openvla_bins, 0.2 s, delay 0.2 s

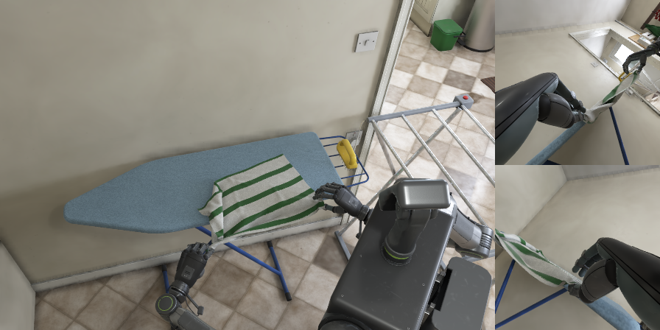R 284 142 1811, -75 1 67, -43 -78 -46, 24, tips 18 34 148, 25 77 149, 5 76 149, -15 77 145, -32 80 130. L -140 313 1645, 29 -29 91, -33 87 38, 0, tips 17 -49 148, 27 -60 150, 4 -59 150, -15 -57 145, -32 -60 130. Camera 2313, 1 -68 -74

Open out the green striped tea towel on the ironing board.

132 129 114 127 124 125 55 128 128 128 128 128 128 128 128 128 128 128 128 128 128 128 126 131 133 128 128 128 0 128 128 128 128 128 128 128 128 128 128 128 128 128 128 128
